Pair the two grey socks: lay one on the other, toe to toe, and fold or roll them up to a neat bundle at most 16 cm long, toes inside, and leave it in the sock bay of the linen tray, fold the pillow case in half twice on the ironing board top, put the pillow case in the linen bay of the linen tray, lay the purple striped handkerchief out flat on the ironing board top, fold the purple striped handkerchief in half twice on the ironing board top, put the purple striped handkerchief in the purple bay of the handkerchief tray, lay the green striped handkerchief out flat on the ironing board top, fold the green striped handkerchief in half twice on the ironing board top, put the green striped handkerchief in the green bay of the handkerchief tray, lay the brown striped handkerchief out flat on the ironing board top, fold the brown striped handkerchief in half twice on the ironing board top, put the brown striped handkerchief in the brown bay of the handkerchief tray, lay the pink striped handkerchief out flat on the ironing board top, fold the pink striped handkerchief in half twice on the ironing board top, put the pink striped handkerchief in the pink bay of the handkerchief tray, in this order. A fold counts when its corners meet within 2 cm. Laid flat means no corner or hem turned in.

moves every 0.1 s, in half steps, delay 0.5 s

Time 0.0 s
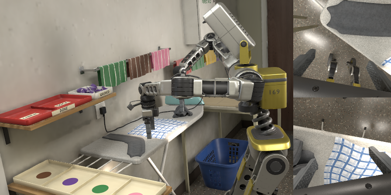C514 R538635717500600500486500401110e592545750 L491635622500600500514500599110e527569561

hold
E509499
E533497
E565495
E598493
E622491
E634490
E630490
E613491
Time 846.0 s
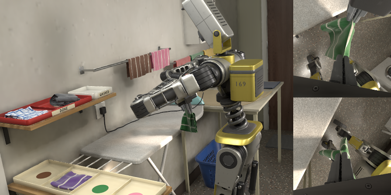C514 R540632697537592487591466524002e575577749 L545630675525592530590466528002e484597607

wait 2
R500508500 L498504501
R499516498 L496510500
R493518495 L488512500500502500500
R484516493 L481510499
R475510493499500503500 L473506497499500503500
R468504493 L468500493
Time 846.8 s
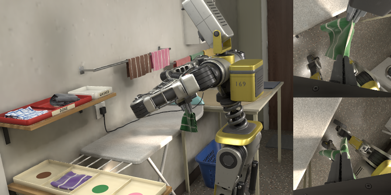C514 R540633697537592487591466524002e576577749 L545630675525592531590466528002e484597607

R466500494499500503500 L467500491
R466500494499500503500e478492485 L467502491499500503500
R466498494 L465504492
R466500494499500503500 L466506492499500503500
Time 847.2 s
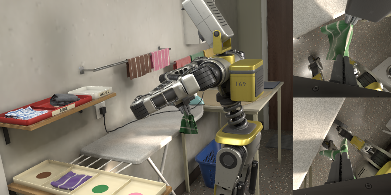C514 R537636695537592487591467524002e573579747 L541632675525592530590467527002e484597603

R468502493500500504500 L465504492499500503500
R468500493500500504500 L468500493499500503500
R468500493 L468500493499500503500
R468500493499500503500 L468502493500500504500
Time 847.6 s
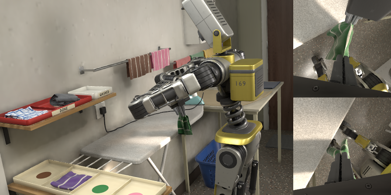C514 R529636694535593486592468524002e568578744 L534632673523593530591469527002e482595597

R465500492 L466504494
R465500492499500503500 L465506495499500503500
R465502492499500503500 L466510494
R468506493 L469512495
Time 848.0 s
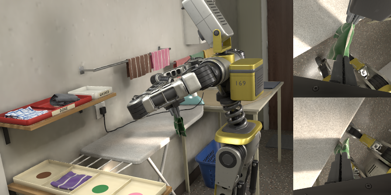C514 R522636693533593486592471524002e563579740 L526633671521593529592471527002e481594592

R470510492499500503500 L470516496
R471512494 L471520494499500503500
R472514495 L473520493
R474516494 L474520492
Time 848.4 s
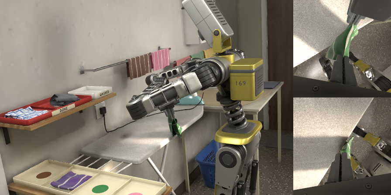C514 R514637691532594486593472525002e559579736 L519634670519594529592473527002e481593588

R474518494 L477522492
R475522493 L475524493
R478526494 L476526495
R478526494 L478526499502500499500
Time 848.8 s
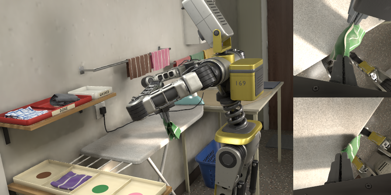C514 R508639689531594485593473525002e555580731 L512638669518594529593474527002e482593584

R479524496502500499500 L480526498501500497500
R479522496 L479524496
R476522495 L478524494
R474522494501500497500 L477522492501500497500
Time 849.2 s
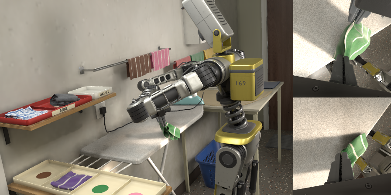C514 R502644688531594485593473525002e551582725 L507643667518594529592474528002e482594581

R474522494 L474520492
R475520493502500496500 L473516493502500496500
R482514497 L479512496
R489508497501500497500 L487510498501500497500
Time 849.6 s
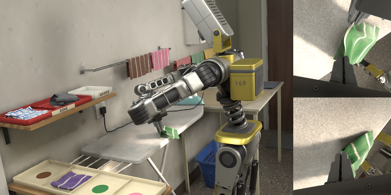C514 R498649687531594486593473525002e547585718 L502649666519594529592472527002e483596579

L495504499
R499502498
hold
hold
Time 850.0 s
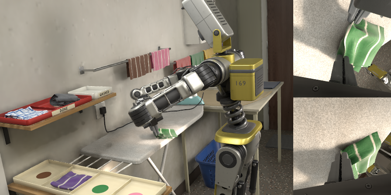C514 R492653686534593487592470524002e543586707 L497653665522593530591470527002e484596576

R495498499499502503500 L496500498499500503500
R489496497499502505500 L492502493499500505500
R486494492498500508500 L489502488498500508500
R484496488497500511500 L487502485496500509500
R483498487498500513500 L486500483497500511500
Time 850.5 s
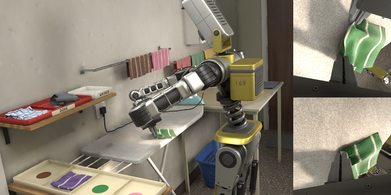C514 R492654686535593487592469524002e542586704 L496653665523593530591469527002e484597576

R485500486498500513500 L485500481497500511500
R484500484497500511500 L486502480497500511500
R483502482497500511500 L488502479497500511500e496488486
R485502481499500510500e499498505 L488502479497500511500
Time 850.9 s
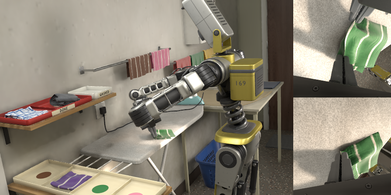C514 R489653684530594485593474524002e542586705 L494653663518594529592474528002e484596575

R487500482499500510500 L489500481499500510500
R489498481496500509500 L489500481498500508500
R489498481496502509500 L489500481496500509500
R487500482499502510500 L487500482496500509500
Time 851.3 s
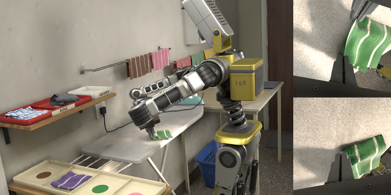C514 R486653681522596483595483525002e543586707 L491654659510596527594482528002e484594572

R488500484499500510500 L487500482498500508500
R490500487 L489500485500502507500
R492502491498500504500 L492500491
R496502493499500503500 L497500495498500501500
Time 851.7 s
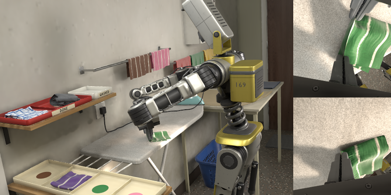C514 R483653677515597482596490525002e543586708 L488654654503597525595490528002e484593568

hold
hold
hold
R505490501 L503490501
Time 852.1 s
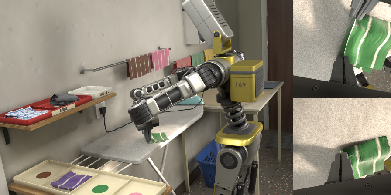C514 R481653673509598481597496525002e542586707 L486654651497597524596496528002e485592566

R512480505 L508480502
R516470507501500497500 L513470502502500499500
R516464507501498495500 L514464501502500496500
R515462503 L515462498501498497500
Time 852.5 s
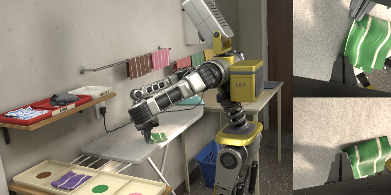C514 R480653673508598481597497525002e543586707 L486654651497597523596496528002e485592566

R513464499499496498500 L515462498499494498500
R508464498500492500500 L514460501498492501500e494482506
R505462497499486503500 L517462502499488503500
R504460495498486504500 L514462501499486503500
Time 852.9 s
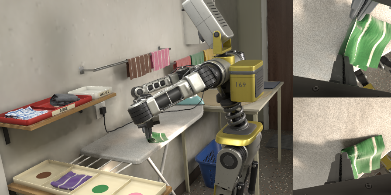C514 R483648674509598481597495525002e544583712 L488648651498597525596495528002e484590565

R502460496498486504500 L514460501498486504500
R501460497499484505500 L516458500499484505500
R503462498499482505500e500476507 L517460497499482505500
R504470495498480504500 L516468500496480505500
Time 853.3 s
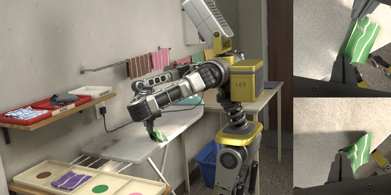C514 R485640673511598482595495530002e544579715 L491640651497597524594495533002e483587566

R503476494497478506500 L517476502496478505500
R500482493497476506500 L517482502498476504500
R499482491496476505500 L516486500498476504500
R497484488496476505500 L515488498498478504500
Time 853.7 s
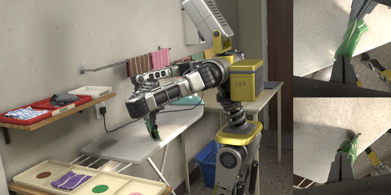C514 R486631673510598482591499541002e544575717 L495631651490597523590498544002e482584569

R497486488496476505500 L515490498497476502500
R499488487494478506500 L513490499497476502500
R498490485494478506500 L513492499498478504500
R498492485497476506500 L515494498498476504500e493484532
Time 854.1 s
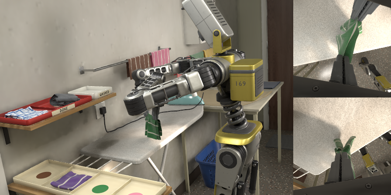C514 R487626671509598481583504556002e544573717 L498625651484597518581502559002e480584576

R497494483497476506500 L514494496497476502500e490470531
R498496485494476506500e496496493 L514496496497476502500e494470529
R500498484493476504500 L514498496497476502500e495472528
R502502483493478504500 L514500496497478502500e495470528
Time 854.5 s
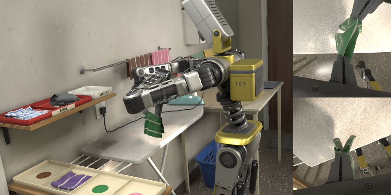C514 R486623668509597479571509570002e544573716 L501623651479597513569505573002e479584583

R503504482493478504500 L514502496496478500500e497472527
R503498482493478504500 L512500497496476500500e498470524
R502498480493476504500 L511502496497476502500e500470523
R504504479493476504500 L513504495498478501500e500472523
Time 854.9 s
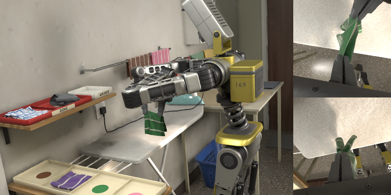C514 R486621665509597477556515581002e543572714 L505622650474596507554509584002e477577589

R504502479493478504500 L511502496498478501500e501472522
R504498484495484503500 L510500497497482499500e501476518
R505498488497488502500 L508500498497488499500
R503504494 L503502498
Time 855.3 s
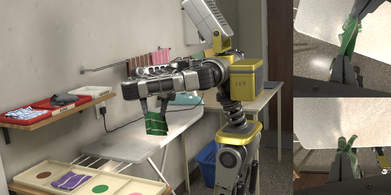C514 R487622661510596473541520589002e542573712 L507622650473596499538512592002e477571595

R499502498 Le501494502
hold
hold
hold
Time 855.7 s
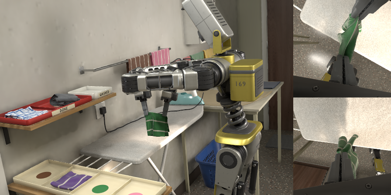C514 R488622657512595471527525593002e542574711 L510622649472596493524514596002e477566599

hold
hold
hold
R500504496498500501500 L501502497
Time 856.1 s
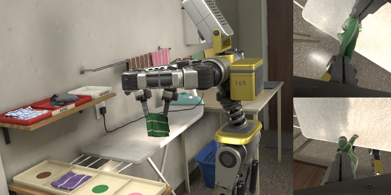C514 R488622656512595470525526593002e542574711 L510623649472596493523514596002e477565599

R501512490497500502500 L499512494498500501500
R502524492492500502500 L497522495
R502534496492500502500 L499528498498500501500
R502534503492500502500 L500532504
R503530510 L504530511
R507520521 L507522521
R510512529 L510514529
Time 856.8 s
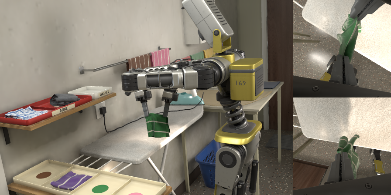C514 R488624655511594469525528593002e542577711 L510625648472596492523515596002e477567599

R510506533502500499500 L509508532
R510504533 L511504531
R508502534502500499500 L512504532
R508502537 L513504534
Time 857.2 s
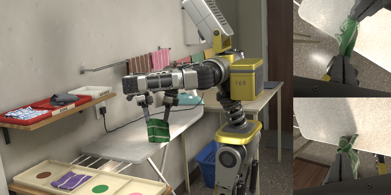C514 R489631656510593464525532591002e545581714 L510631649472596492523515596002e477570602

R509504536503498501500 L511504535
R511506535e513494523 L511506535
R510510533503500498500 L511506535
R510512533 L508508534
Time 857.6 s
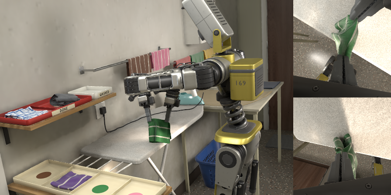C514 R491633663511593465525531592002e547582720 L512633656472596492523515596002e479572610

R512514532 L509512532503500501500
R511518531502500499500 L510518529
R509520527 L510520526502500499500e511506524
R508522526 L509522525502500499500
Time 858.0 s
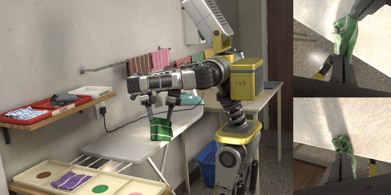C514 R493634671511594467525530592002e550582725 L515634664472596491523515596002e482573618

R508524526503500501500 L509522525
R507526524 L508524526
R507528521 L506526522
R505528520502500499500 L505528520
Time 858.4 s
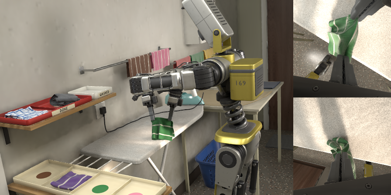C514 R495637678512594468525528593002e553584729 L517637671472596492523514596002e484575623

R505528520 L503526521
R507526521e509504508 L504524523
R509524525502500499500 L508522526
R509520527 L509522527
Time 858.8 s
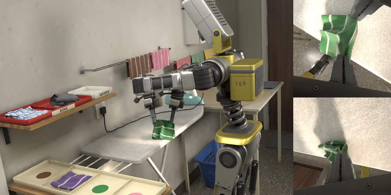C514 R497643684512594469525527593002e556586731 L519642677472596493523514596002e487578628

R508520530502500499500 L510520529
R509518532 L512516530
R508512526 L509512525
R507506517503500501500 L505508516
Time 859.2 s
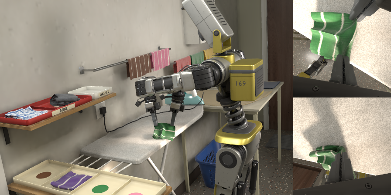C514 R498649688512595470525526593002e558588732 L520648682472596493523514596002e490581632

L502504508
R501502502
hold
hold
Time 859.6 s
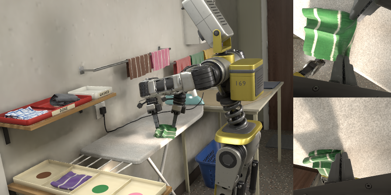C514 R500653695513595471526525593002e561589735 L522652688472596493523514596002e495584637

hold
hold
R500502500 L500502500
R500504500 L500504500
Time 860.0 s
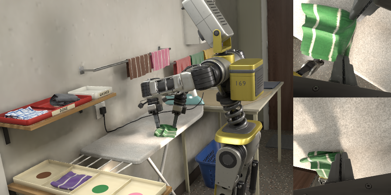C514 R501653696512595472526524594002e561589735 L523653690472596493523514596002e495584637

R500506500 L500504500
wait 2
R500500500
hold
R502500503502498499500 L502500503503498498500
R504498507 L504500507505496497500
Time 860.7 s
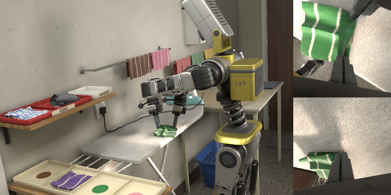C514 R501654696512595472526524594002e561590735 L523654690472596493523514596002e495585637

R505496509502498499500 L507500512508496498500
R509496511503496498500 L509500516510496497500
R509496511503496498500 L510500517510496497500
R507498512503496498500 L510500517510496497500
R508500514503496498500 L512500516511496496500e501498502
R509500516503496498500 L510498517511498496500
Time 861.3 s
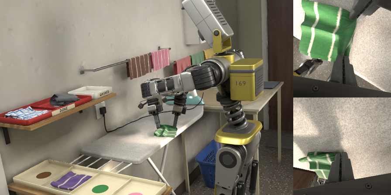C514 R501654697513595473525523594002e562589735 L523654691473596495522511597002e495585637

R509500516504496500500 L509498516511498498500
R508500514504496500500 L509500516510496497500
R507500512 L508502514508496498500
R505500509502498499500 L503502510506498499500
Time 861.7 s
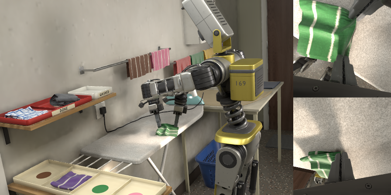C514 R503653700515596476522521595002e562588736 L525654694476597502519503598002e496586637

hold
hold
hold
R499498503498500501500 L501496502498500501500
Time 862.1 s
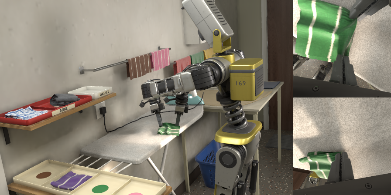C514 R505653703516596479520518596002e563588738 L527653698478597509517495598002e496586637

R498494504 L502490503497500502500
R497490506498502501500 L502486503496500500500
R498486508497502502500 L501484502494502501500
R500484507497502502500 L501484502492502502500
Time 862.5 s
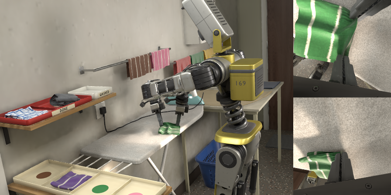C514 R506653704517596480519517597002e563587738 L528654699478597511516493598002e496587637

R499484505497502502500 L502486503492502502500
R499484505496502500500 L503486505494502501500
R500484504 L503484505494500501500
R500484504497502502500 L502484503492502502500
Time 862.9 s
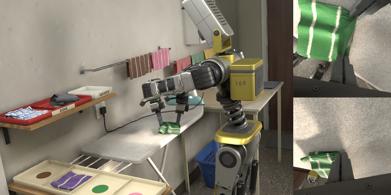C514 R505651705516596478520519596002e564587739 L528651699477597508517496599002e497585639

R500484504497502502500 L503484501492502502500
R499486503 L502488499494500501500
R498490501498500501500 L500492500
Re501492502
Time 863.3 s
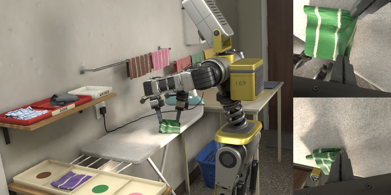C514 R505648706515596475521522595002e566586740 L528648700476597503518501598002e499583642

L500498500
hold
hold
hold
